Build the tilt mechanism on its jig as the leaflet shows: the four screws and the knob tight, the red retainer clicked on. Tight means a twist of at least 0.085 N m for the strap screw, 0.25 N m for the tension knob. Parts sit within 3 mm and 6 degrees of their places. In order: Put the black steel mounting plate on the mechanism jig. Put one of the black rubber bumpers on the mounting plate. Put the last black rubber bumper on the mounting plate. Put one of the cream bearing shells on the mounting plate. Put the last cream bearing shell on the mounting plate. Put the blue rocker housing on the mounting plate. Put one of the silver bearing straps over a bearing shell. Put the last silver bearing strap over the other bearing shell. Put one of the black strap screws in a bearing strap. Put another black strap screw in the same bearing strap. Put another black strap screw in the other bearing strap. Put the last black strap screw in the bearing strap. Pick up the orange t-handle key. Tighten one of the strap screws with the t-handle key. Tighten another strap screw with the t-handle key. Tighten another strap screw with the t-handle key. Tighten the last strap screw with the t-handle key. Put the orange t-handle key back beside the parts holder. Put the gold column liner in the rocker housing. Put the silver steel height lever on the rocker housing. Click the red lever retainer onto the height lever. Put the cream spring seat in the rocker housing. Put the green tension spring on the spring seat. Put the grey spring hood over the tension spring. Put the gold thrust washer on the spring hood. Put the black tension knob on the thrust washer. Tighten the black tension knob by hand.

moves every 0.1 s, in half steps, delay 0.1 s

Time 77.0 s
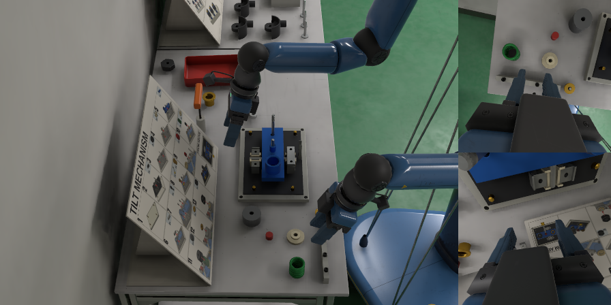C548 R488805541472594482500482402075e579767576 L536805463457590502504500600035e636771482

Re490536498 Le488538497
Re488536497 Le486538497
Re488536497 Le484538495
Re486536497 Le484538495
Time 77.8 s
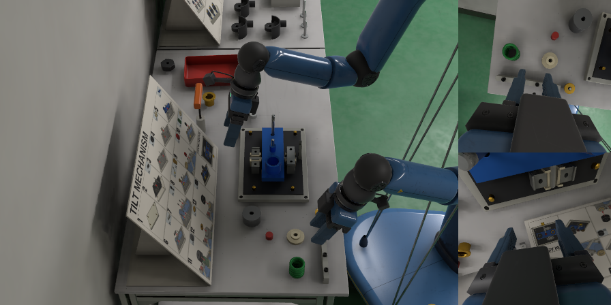C548 R488805541472594482500482402075e573784574 L536805463457590502504500600035e630789481

R500500500e488524497 L500500500e484526495
Re490520498 Le486522497
Re492516498 Le488518497
Re494514498 Le490514498
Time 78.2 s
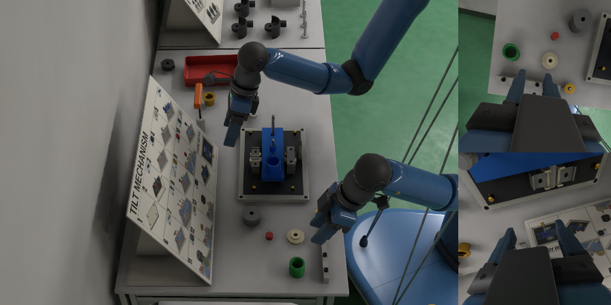C548 R488805541472594482500482402075e571788573 L536805463457590502504500600035e627794480

R500502500 L500502500
hold
hold
hold
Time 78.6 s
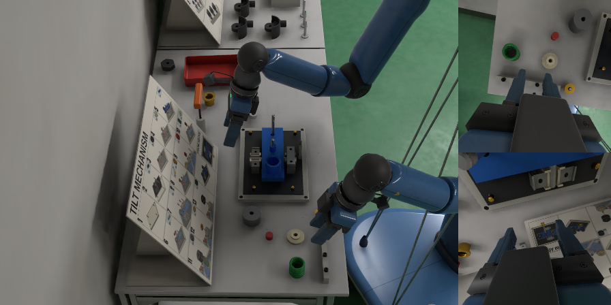C548 R488806541472594482500482402075e571789573 L536806463457590502504500600035e627795480

R502492500
R502480502
R500462506498500502500
R497448512498502506500
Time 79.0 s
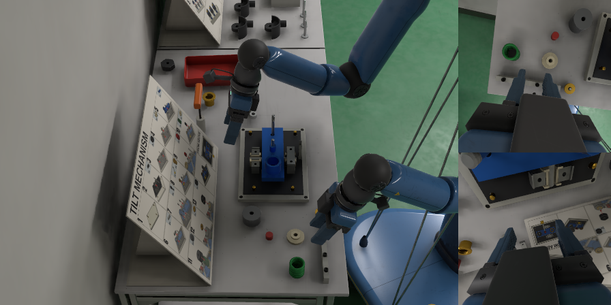C548 R488801542471594482500481402075e569789573 L536806463457590502504500600035e627795480

R495442526498506508500
R492442544496512510500
R487454564495516514500
R485470575495520514500
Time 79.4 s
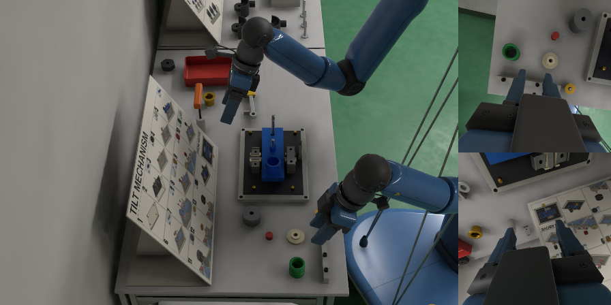C548 R486789551462591482494478403075e567788576 L536806463457590502504500600035e627795480

R483484581496526512500
R478496583496530512500
R474500585496532512500
R473500583496534510500
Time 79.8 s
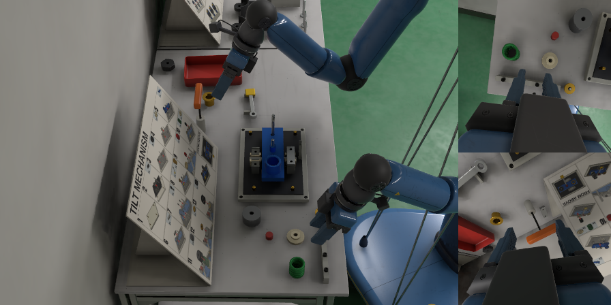C548 R482787567452587487478474406075e569789580 L536806463457590502504500600035e627795480

R469500581496534508500
R465502579494534506500
R459500576492534502500
R453500574492532500500
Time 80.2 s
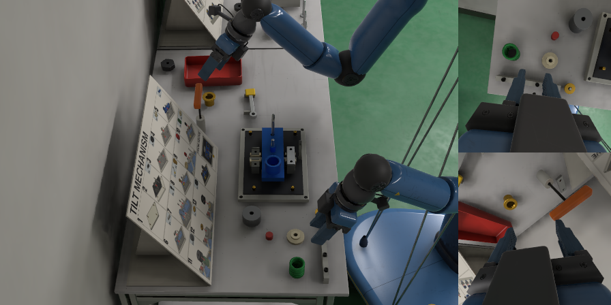C548 R473787587446584497453467418075e567788587 L536806463457590502504500600035e627795480

R445500568490532498500
R439500560488532496500
R430498543486530491500
R421498523482530489500
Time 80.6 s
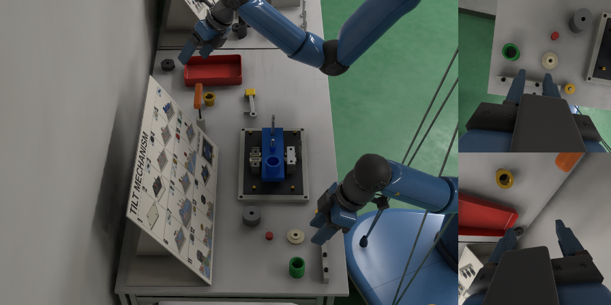C548 R459787600449586502434463435075e555781591 L536806463457590502504500600035e627795480

R422498493479530487500
R429498463477530483500
R445498438477528479500
R463502420477528477500
